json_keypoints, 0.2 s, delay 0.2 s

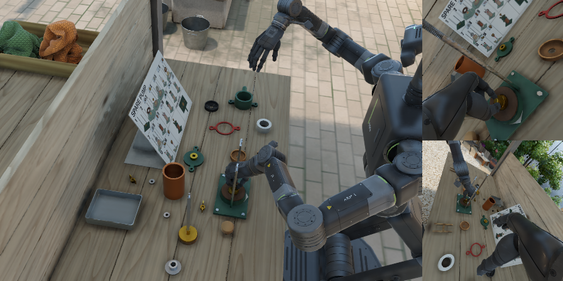R 446 -306 1102, 5 7 -100, 53 84 9, 96, tips 15 -12 123, 21 106 124, 4 106 125, -13 107 122, -28 104 102. L 495 83 831, 3 8 -100, -96 26 -1, 2, tips 16 -33 124, 17 -56 126, 6 -45 63, -10 -42 56, -22 -41 51. Base. Camera 499 1033 2000, 7 -70 -71, -99 -16 6
{"right": {"points": [440.4, -315.2, 1221.9, 415.3, -355.2, 1097.3, 476.9, -257.4, 1107.5], "thumb": [15.0, -12.0, 123.1], "index": [21.1, 105.7, 124.2], "middle": [4.0, 106.2, 125.3], "ring": [-12.5, 106.8, 121.6], "little": [-28.2, 104.4, 102.2]}, "left": {"points": [490.6, 72.9, 950.2, 483.9, 86.0, 830.5, 505.5, 80.1, 830.8], "thumb": [16.4, -32.8, 123.8], "index": [17.1, -55.7, 125.9], "middle": [6.5, -44.8, 63.0], "ring": [-10.1, -42.4, 56.2], "little": [-21.8, -41.4, 51.0]}, "base": [0.0, 0.0, 0.000]}

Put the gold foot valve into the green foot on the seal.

{"right": {"points": [440.0, -314.7, 1222.2, 414.9, -354.7, 1097.6, 476.4, -256.9, 1107.8], "thumb": [14.9, -11.9, 123.1], "index": [21.1, 105.6, 124.2], "middle": [3.9, 106.2, 125.3], "ring": [-12.6, 106.7, 121.6], "little": [-28.2, 104.3, 102.2]}, "left": {"points": [491.2, 81.6, 950.2, 489.2, 87.0, 830.0, 508.5, 81.8, 831.1], "thumb": [17.9, -47.8, 118.9], "index": [19.1, -39.9, 119.7], "ring": [-10.6, -41.9, 56.7], "little": [-21.1, -40.5, 51.6]}}
